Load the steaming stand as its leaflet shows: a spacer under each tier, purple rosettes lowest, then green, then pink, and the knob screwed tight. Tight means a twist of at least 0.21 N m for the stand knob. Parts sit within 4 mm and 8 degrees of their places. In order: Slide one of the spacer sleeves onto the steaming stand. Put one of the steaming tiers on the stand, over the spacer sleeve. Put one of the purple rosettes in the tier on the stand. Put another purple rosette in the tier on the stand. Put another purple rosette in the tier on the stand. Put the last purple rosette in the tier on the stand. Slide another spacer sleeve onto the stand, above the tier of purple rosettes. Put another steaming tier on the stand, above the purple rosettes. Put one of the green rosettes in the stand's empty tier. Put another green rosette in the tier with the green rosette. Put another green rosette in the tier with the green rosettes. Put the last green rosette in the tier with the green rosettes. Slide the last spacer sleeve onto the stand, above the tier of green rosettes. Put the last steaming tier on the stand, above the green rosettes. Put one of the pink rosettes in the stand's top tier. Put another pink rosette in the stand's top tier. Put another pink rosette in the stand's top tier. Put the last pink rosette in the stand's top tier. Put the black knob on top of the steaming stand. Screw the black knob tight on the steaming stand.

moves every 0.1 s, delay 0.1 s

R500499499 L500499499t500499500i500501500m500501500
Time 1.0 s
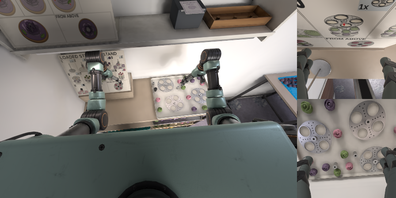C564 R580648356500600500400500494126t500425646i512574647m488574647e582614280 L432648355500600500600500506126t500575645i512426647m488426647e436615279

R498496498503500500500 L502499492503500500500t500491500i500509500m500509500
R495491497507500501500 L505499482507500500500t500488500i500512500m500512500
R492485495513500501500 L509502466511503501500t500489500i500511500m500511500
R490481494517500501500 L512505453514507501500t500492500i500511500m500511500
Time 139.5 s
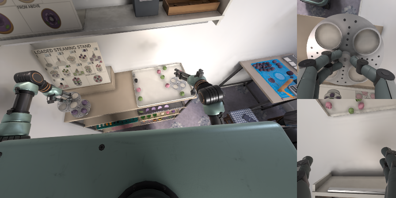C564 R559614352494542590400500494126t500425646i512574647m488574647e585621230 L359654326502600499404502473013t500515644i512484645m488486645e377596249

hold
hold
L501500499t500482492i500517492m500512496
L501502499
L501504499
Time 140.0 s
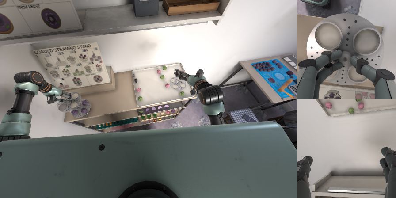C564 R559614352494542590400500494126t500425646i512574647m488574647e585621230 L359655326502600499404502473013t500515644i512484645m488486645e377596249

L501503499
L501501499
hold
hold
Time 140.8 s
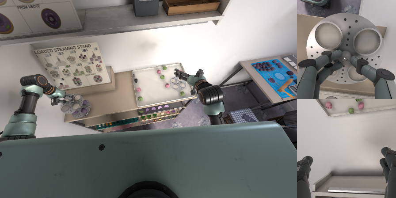C564 R559614352494542590400500494126t500425646i512574647m488574647e585621230 L359663326502600498404502473013t500515644i512484645m488486645e380600250

L501523500501499501500
L501521499
L501517499
L501511499
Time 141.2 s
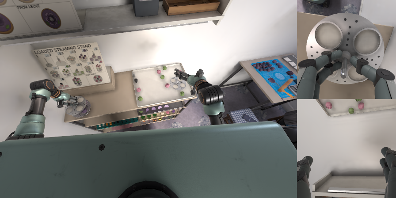C564 R559614352494542590400500494126t500425646i512574647m488574647e585621230 L359672326502600499404501472013t500515644i512484645m488486645e384603252

L501504499500500500500
Lt500483492i500516493m500511496
hold
hold
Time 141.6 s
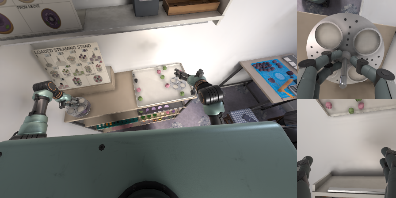C564 R559614352494542590400500494126t500425646i512574647m488574647e585621230 L359674326502600499404501472013t500515644i512484645m488486645e385604252

hold
L501499499t500487494i500512495m500509497
Lt500496498i500504498m500503499
Lt500501500i500499500m500499500
Lt500501500i500499500m500498500
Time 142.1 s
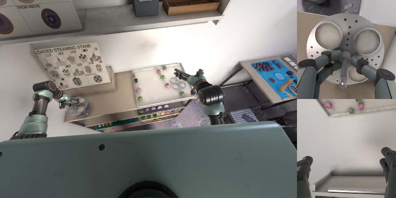C564 R559614352494542590400500494126t500425646i512574647m488574647e585621230 L359674326502600499404501472015t500517645i512483645m488485646e385604252

L500497499i500499500
L500492499
L501487499
L501482499t500501500
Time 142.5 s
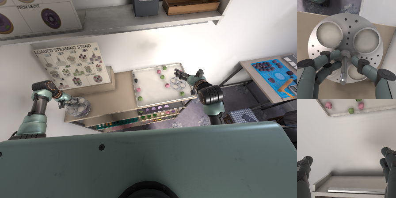C564 R559614352494542590400500494126t500425646i512574647m488574647e585621230 L359672326502600499404501472017t500517645i512482645m488484646e384603252

L501480499t500502500m500498500
L501486499i500500501m500498501
Lt500502501m500498501
Li500499501
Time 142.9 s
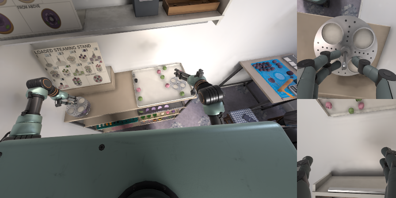C564 R559614352494542590400500494126t500425646i512574647m488574647e585621230 L359666326502600499404501472021t500520645i512481646m488482646e382601251

L501499499m500499500
L501497499t500505500i500495500m500495500
L501487498t500513500i500487500m500487500
L503477498500501500500t500517500i500483500m500483500
L511473494500505500500m500486500
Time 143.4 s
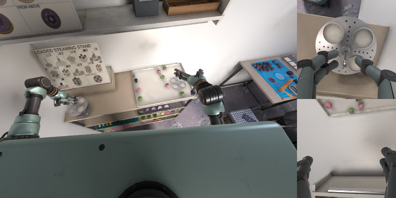C564 R559614352494542590400500494126t500425646i512574647m488574647e585621230 L359662326502600499404501473043t500531646i512471647m488471647e380599249

L521475490500510500500
L531484486500515500500t500503500
L536494485501517500500
L538501484501518500500
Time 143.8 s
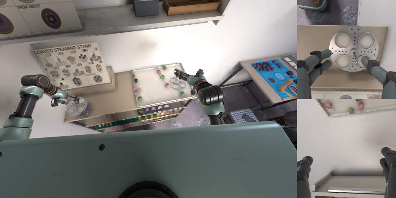C564 R559614352494542590400500494126t500425646i512574647m488574647e585621230 L370655321501600499400501491057t500538646i512464646m488463647e377597242

L537503484501518501500
L536510484500517500500
L533519486500516500500
L522524491500510500500
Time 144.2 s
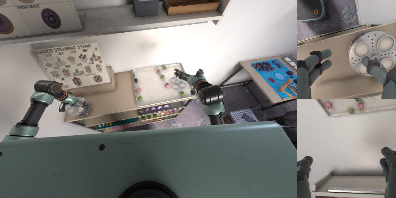C564 R559614352494542590400500494126t500425646i512574647m488574647e585621230 L383659315500600500401500513057t500538646i512464646m488463647e378599237

L510523495500505500500
L503514497
hold
hold
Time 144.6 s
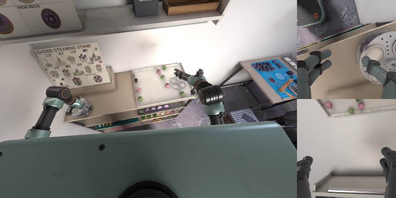C564 R559614352494542590400500494126t500425646i512574647m488574647e585621230 L387667314500600500402500520057t500538646i512464646m488463647e385606234

hold
hold
hold
B500499497
B499498488
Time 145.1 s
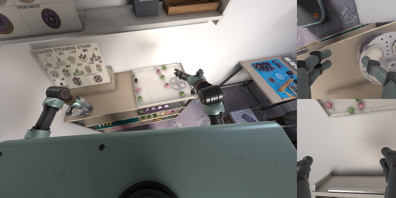C564 R559614352494542590400500494126t500425646i512574647m488574647e585621230 L387666314500600500402500520057t500538646i512464646m488463647e385606234

L501499500 B497495475
B495492462
B494489450
B492487440
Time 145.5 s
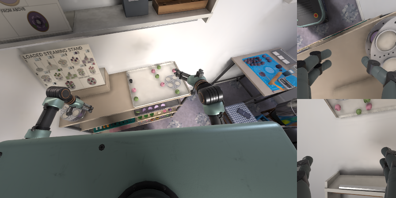C564 R560613352494542590400500494126t500425646i512574647m488574647e586621230 L388667314500600500402500520057t500538646i512464646m488463647e386606234

B491486432
B490484425
B490484421
B490484420
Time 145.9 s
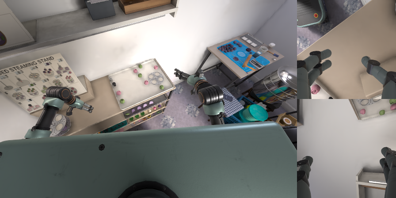C564 R559614352494542590400500494126t500425646i512574647m488574647e585621230 L387667314500600500402500520057t500538646i512464646m488463647e385606234

B490484421
B490484423
B491485430
B492487438
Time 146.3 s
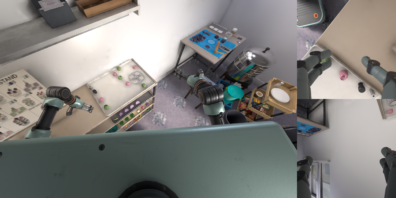C564 R559614352494542590400500494126t500425646i512574647m488574647e584621233 L387667314500600500402500520057t500538646i512464646m488463647e384606231

B494490449
B495492460
B497495474
B499497487
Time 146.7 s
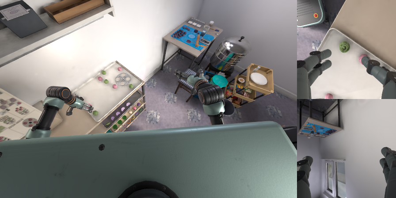C564 R559614353494542590400500494126t500425646i512574647m488574647e584621230 L387666314500600500402500520057t500538646i512464646m488463647e385606235

hold
hold
hold
hold
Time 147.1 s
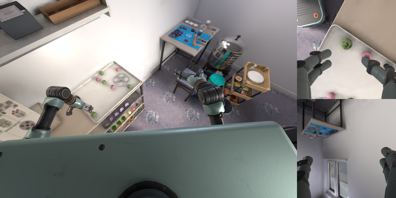C564 R559614352494542590400500494126t500425646i512574647m488574647e585621230 L387667314500600500402500520057t500538646i512464646m488463647e385606234

hold
hold
hold
hold
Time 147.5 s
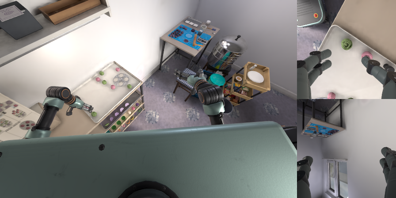C564 R559614352494542590400500494126t500425646i512574647m488574647e585621230 L387666314500600500402500520057t500538646i512464646m488463647e385606234

L500512500
L500526500
L501540499
L501545500
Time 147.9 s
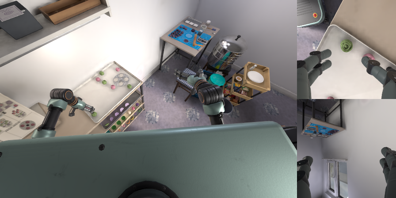C564 R559614352494542590400500494126t500425646i512574647m488574647e585621230 L387676314500600500402500520057t500538646i512464646m488463647e391610235

L501544500
L501535500
L501528499
L500521499
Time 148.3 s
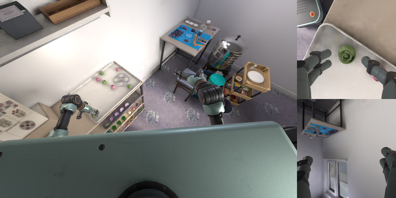C564 R559614352494542590400500494126t500425646i512574647m488574647e585621230 L387691314500600500402500520057t500538646i512464646m488463647e397615237

L500512499
hold
hold
hold
L501499499500501500500t500491500i500508500m500508500
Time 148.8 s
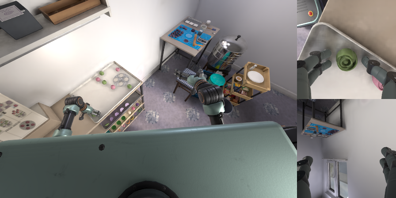C564 R559614352494542590400500494126t500425646i512574647m488574647e585621230 L387695314500600500402500520057t500538646i512464646m488463647e400617238

Lt500488500i500512500m500512500
Lt500488500i500512500m500512500
Lt500498500i500502500m500502500
Lt500494498i500504499m500504499
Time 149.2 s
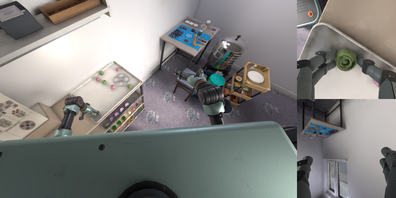C564 R559614352494542590400500494126t500425646i512574647m488574647e585621230 L387695314500600500402500521036t500527646i512474647m488474647e400617238

Lt500491497i500507498m500506498
L500493499t500493498i500505499m500505499
L500481499t500494499i500506499m500505499
L498469501500497500500t500493499m500505499
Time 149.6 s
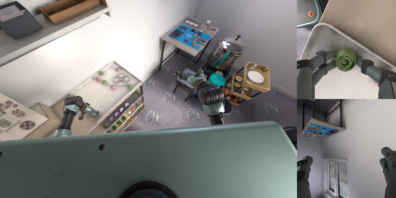C564 R559614352494542590400500494126t500425646i512574647m488574647e585621230 L387694314500600500402500521034t500525645i512474646m488475646e400617238

L495460505500494500500
L491457510500490500500t500492498i500507499m500506499
L488458514500485500500
L485459517500482500500t500491497i500508498m500507498
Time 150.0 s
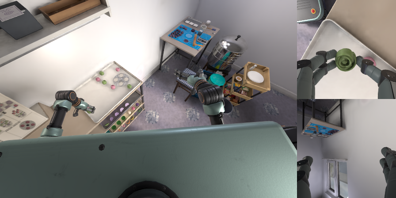C564 R559614352494542590400500494126t500425646i512574647m488574647e585621230 L384676318500600500400500507033t500525645i512475647m488475646e391611239

L484459518500481500500
L484461517500482500500i500508498
L484460517500481500500m500507499
L486465514500483500500
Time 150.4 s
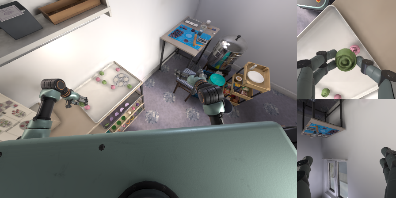C564 R559614352494542590400500494126t500425646i512574647m488574647e585621230 L377660326500600500402500481033t500525645i512475647m488475646e385605246

L490472511500487500500
L494483506500493500500
L498491503500497500500
L500497500
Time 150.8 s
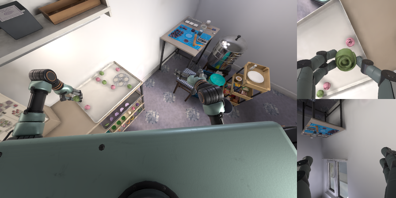C564 R559614352494542590400500494126t500425646i512574647m488574647e585621230 L374652329500600500405500469033t500525645i512475647m488475647e383602251

hold
hold
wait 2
B501501506
B504504516
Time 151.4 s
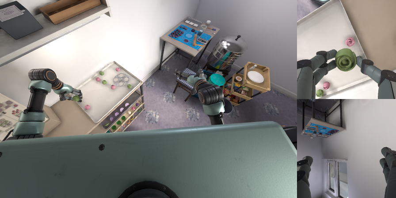C564 R559614352494542590400500494126t500425646i512574647m488574647e585621230 L374652329500600500405500469033t500525645i512475647m488475647e383602251

B507507529
B509510541
B511512551
B513514560
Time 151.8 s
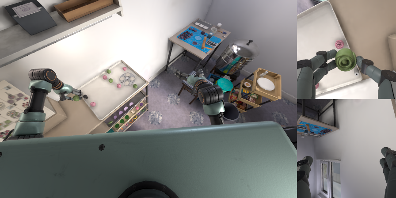C564 R559614352494542590400500494126t500425646i512574647m488574647e584621230 L374652329500600500405499469033t500525645i512475647m488475647e383602251

B514516568
B515518574
B517519579
B517519582
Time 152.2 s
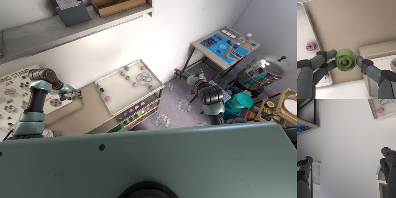C564 R559614352494542590400500494126t500425646i512574647m488574647e584621230 L374652329500600500405500469033t500525645i512475647m488475647e382602251

B517519582
B517520581
B517519579
B515518573
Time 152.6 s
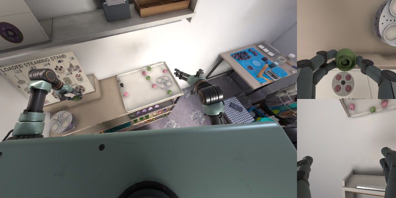C564 R559614352494542590400500494126t500425646i512574647m488574647e585621230 L374652329500600500405500469033t500525645i512475647m488475647e383602250

B514516567
B512514559
B510511548
B508508537
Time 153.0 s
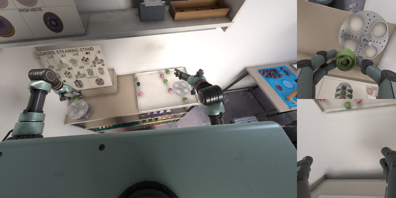C564 R559613352495542590400500494126t500425646i512574647m488574647e586621228 L374653329500600500405500469033t500525645i512475647m488475647e385602252

B506506526
B503503514
hold
hold
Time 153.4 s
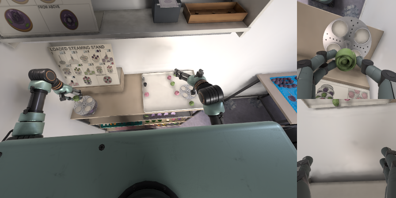C564 R559614352494542590400500494126t500425646i512574647m488574647e585621230 L374652329500600500405500469033t500525645i512475647m488475647e383602250

hold
hold
hold
L498499500
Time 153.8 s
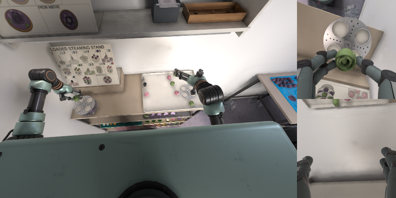C564 R559614352494542590400500494126t500425646i512574647m488574647e585621230 L374652329500600500405500469033t500525645i512475647m488475647e383602251

L491496505
L483494511
L478504515
L478519516
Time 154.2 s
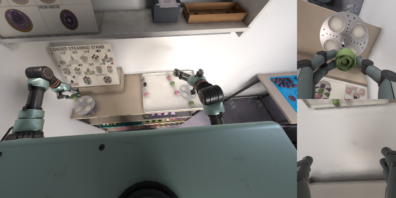C564 R559614352494542590400500494126t500425646i512574647m488574647e585621230 L368652334500600500405500469033t500525645i512475647m488475647e384601256

L486533510
L494539503t500490497i500509497m500508497
L500536498
L501528498m500508498
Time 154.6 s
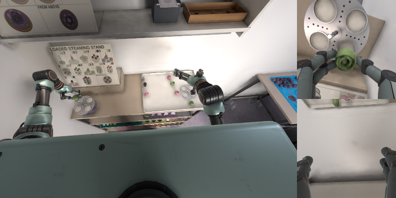C564 R559614352494542590400500494126t500425646i512574647m488574647e585621230 L364667336500600499405500469032t500525645i512475646m488476646e389605260

L501519499
L501513499
L501507499
hold
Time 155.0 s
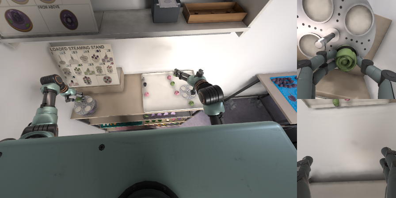C564 R559614352494542590400500494126t500425646i512574647m488574647e585621230 L364673336500600500405500469032t500525645i512475646m488476646e391606262

hold
hold
hold
hold
L500498499500499500500
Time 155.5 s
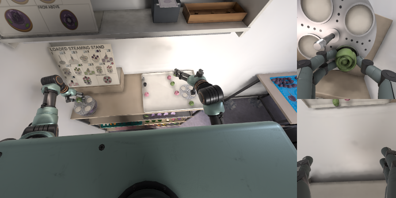C564 R559614352494542590400500494126t500425646i512574647m488574647e585621230 L364673336500600500405500469032t500525645i512475646m488476646e391606262

hold
hold
hold
Lt500495499i500504499m500504499
Lt500501500i500501500m500501500
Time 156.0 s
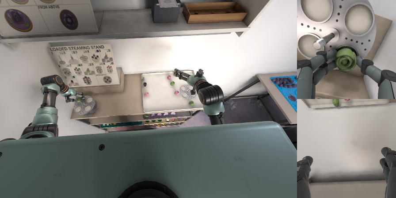C564 R559614352494542590400500494126t500425646i512574647m488574647e585621230 L364673336500600500405500468033t500525645i512475646m488475646e391606262

Lt500501500i500499500m500498500
Lt500502500i500497500m500497500
Lt500503500i500496500m500496500
Lt500504500i500496500m500496500
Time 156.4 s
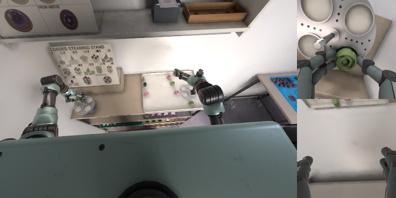C564 R559614352494542590400500494126t500425646i512574647m488574647e585621230 L364673336500600500405500468038t500528646i512472646m488473646e391606262

hold
Lt500502500m500498500
hold
Lt500501500m500499500
L501494499
L501484499
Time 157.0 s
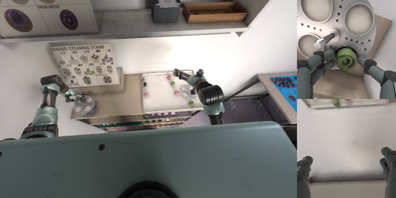C564 R559614352494542590400500494126t500425646i512574647m488574647e585621230 L364673336500600500405500468045t500531646i512470646m488470646e391606262

L504474495
L512469489
L522471481
L532480474
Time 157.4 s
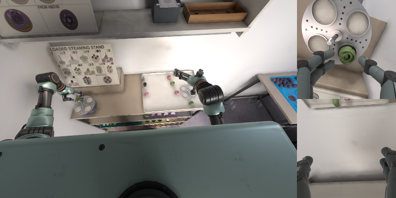C564 R559614352494542590400500494126t500425646i512574647m488574647e585621230 L367663333499600500405500468045t500532646i512470646m488469646e387605254

L537492470
L536505470
L528515476
L516520487
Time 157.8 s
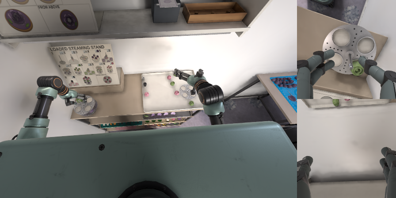C564 R559613352494542590400500494126t500425646i512574647m488574647e585621230 L381662322499600500405499468045t500532646i512470646m488469646e385606242

L506517496
hold
hold
hold
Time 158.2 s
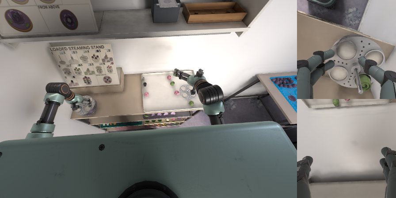C564 R559614352494542590400500494126t500425646i512574647m488574647e585621230 L383667320500600500405500468045t500532646i512470646m488469646e388608241

hold
B500499498
B501495490
B503488478
